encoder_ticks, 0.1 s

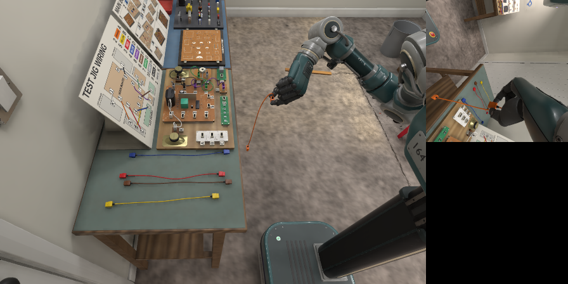R joints -34 19 58 132 -84 93 64, 274 -331 1002, 70 -1 -71, 1 100 0, 4, tips 17 34 124, 16 59 125, 7 45 62, -10 43 56, -22 42 51. Torso joints 779. Base. Camera 478 207 1550, -3 -57 -82, -100 3 1
1663,2269,2712,3548,1094,3105,2780,4,17,34,124,16,59,125,7,45,62,-10,43,56,-22,42,51,779,0,0,2048

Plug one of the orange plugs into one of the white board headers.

1663,2269,2712,3548,1094,3105,2780,0,18,47,120,18,46,120,7,45,63,-10,43,55,-21,41,51,779,0,0,2048
